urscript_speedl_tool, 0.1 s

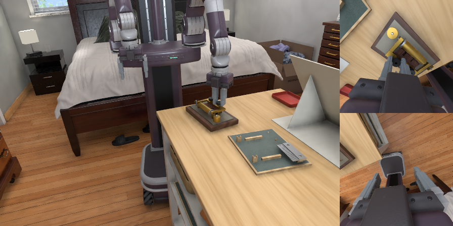R -180 321 1027, 0 100 0, -100 0 -4, 94. L 173 423 909, 0 100 0, -81 0 59, 24. Base. Camera 505, -3 45 89, 100 7 0

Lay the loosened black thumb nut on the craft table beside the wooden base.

speedl(in_tool([0.000, 0.000, 0.000, 0.00, 0.00, 0.00]), a=5) # right
rq_move(0) # right
speedl(in_tool([-0.003, 0.005, -0.002, 0.00, 0.00, -1.95]), a=5) # left
rq_move(222) # left
set_base([0.000, 0.000, 0.00])
